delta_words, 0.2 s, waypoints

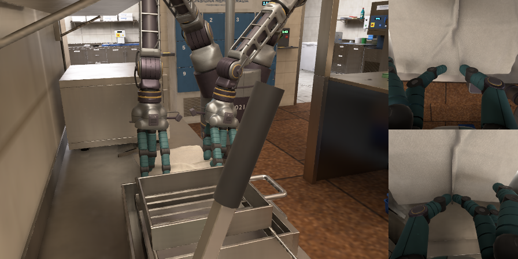R -177 489 1064, -6 99 -9, 33 -7 -94, 0, tips 0 -19 233, 37 124 232, 0 8 235, -37 124 232. L 58 495 1131, -20 98 -5, -31 -2 95, 37, tips 0 34 232, 37 -164 207, 0 -32 234, -37 -164 207. Camera 525, 0 32 95, 100 1 0

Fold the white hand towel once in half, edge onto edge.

R right 0t500521491i500500500m500470484r500500500 L down 5 away 2 tipaway 1 close 7t500497500i500500500m500503500r500500500
